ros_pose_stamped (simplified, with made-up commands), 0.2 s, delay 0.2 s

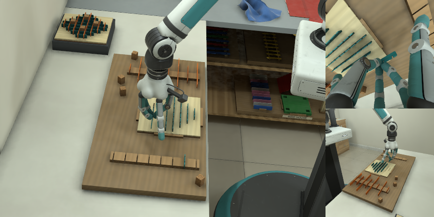R 543 285 92, 3 -2 -100, 98 19 2, 2, tips 0 -8 146, 101 -33 139, 7 7 147, -6 7 147, -100 -32 140. Camera 292 1443 1068, 15 -77 -63, -97 -25 7
pose: {position: {x: 0.5433, y: 0.2847, z: 0.0922}, orientation: {x: 0.636, y: 0.772, z: 0.002, w: 0.016}}
gripper: {position: 0.0017}
thumb: {thumb_x: 0.0000, thumb_y: -0.0076, thumb_z: 0.1464}
index: {index_x: 0.1007, index_y: -0.0326, index_z: 0.1394}
middle: {middle_x: 0.0065, middle_y: 0.0071, middle_z: 0.1472}
ring: {ring_x: -0.0063, ring_y: 0.0069, ring_z: 0.1474}
little: {little_x: -0.0998, little_y: -0.0324, little_z: 0.1397}

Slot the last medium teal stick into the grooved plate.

pose: {position: {x: 0.5580, y: 0.2150, z: 0.0881}, orientation: {x: 0.635, y: 0.772, z: -0.001, w: 0.024}}
gripper: {position: 0.0000}
thumb: {thumb_x: 0.0000, thumb_y: -0.0039, thumb_z: 0.1445}
index: {index_x: 0.1051, index_y: -0.0341, index_z: 0.1356}
middle: {middle_x: 0.0027, middle_y: 0.0035, middle_z: 0.1450}
ring: {ring_x: -0.0023, ring_y: 0.0031, ring_z: 0.1445}
little: {little_x: -0.0997, little_y: -0.0324, little_z: 0.1397}
